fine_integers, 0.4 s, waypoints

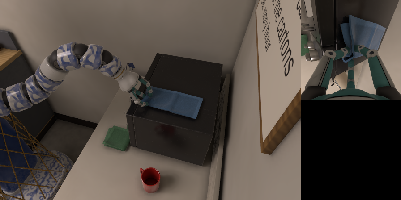R 882 219 295, 62 14 -77, 75 -38 54, 24, tips 0 -9 147, 13 7 149, -32 19 146. Camera 1097 -371 946, -22 65 -73, 95 30 -1
88172,21861,29466,22348,15713,9128,2428,0,-872,14672,1306,660,14862,-3200,1871,14629

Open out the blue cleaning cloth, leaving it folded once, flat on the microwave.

88132,21878,29532,22347,15700,9126,3819,0,-2072,14672,2106,1160,14762,-3225,1890,14635
